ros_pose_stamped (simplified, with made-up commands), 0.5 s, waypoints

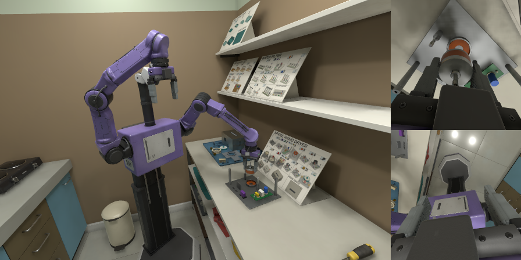R 352 -73 598, 0 0 -100, 0 -100 0, 94. L 499 367 117, -1 0 -100, 99 12 -1, 54. Base. Camera 975 -497 682, -70 65 -30, 70 71 -8
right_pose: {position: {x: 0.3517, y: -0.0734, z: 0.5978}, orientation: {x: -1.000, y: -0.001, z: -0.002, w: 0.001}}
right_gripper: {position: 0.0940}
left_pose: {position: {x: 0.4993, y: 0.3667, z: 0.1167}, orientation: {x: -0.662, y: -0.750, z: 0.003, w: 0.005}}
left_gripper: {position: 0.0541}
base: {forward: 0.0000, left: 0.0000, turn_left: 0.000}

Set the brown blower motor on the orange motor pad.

right_pose: {position: {x: 0.3511, y: -0.0740, z: 0.5979}, orientation: {x: -1.000, y: -0.001, z: -0.003, w: 0.002}}
left_pose: {position: {x: 0.5071, y: 0.3637, z: 0.0697}, orientation: {x: -0.665, y: -0.747, z: 0.000, w: 0.002}}
left_gripper: {position: 0.0440}
